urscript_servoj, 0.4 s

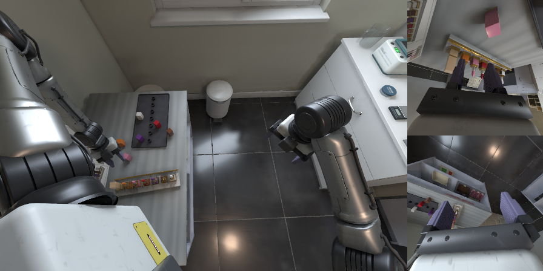R joints 63 8 -60 95 62 -115 73, 493 18 382, 0 0 -100, 0 -100 0, 94. L joints -40 97 -54 118 51 5 -55, 31 446 124, -4 -42 -91, 99 -11 1, 40. Torso joints 520. Base. Camera 198 45 855, 26 30 -92, 76 -65 0
servoj([1.0913, 0.1441, -1.0463, 1.6618, 1.0878, -2.0121, 1.2788]) # right
rq_move(0) # right
servoj([-0.7021, 1.7001, -0.9431, 2.0519, 0.8897, 0.0829, -0.9536]) # left
rq_move(148) # left
set_torso([0.520])
set_base([0.000, 0.000, 0.0000])

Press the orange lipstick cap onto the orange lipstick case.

servoj([-0.6118, 1.7061, -0.9807, 1.9774, 0.4918, -0.0798, -0.7530]) # left
set_base([0.000, 0.000, 0.0001])
